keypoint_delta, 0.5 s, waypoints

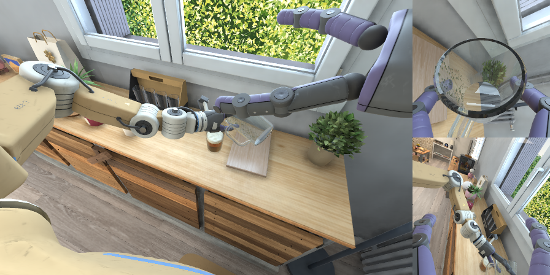R 62 79 199, -75 20 62, 54 -34 77, 126, tips 0 -74 146, 0 74 147. L 121 375 437, 89 26 38, 37 -90 -24, 86, tips 0 51 146, 0 -51 146. Camera 591, 0 73 69, 100 0 0

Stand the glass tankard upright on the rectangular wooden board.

R500500500 L565508538488601495444507540t500473497i500546490
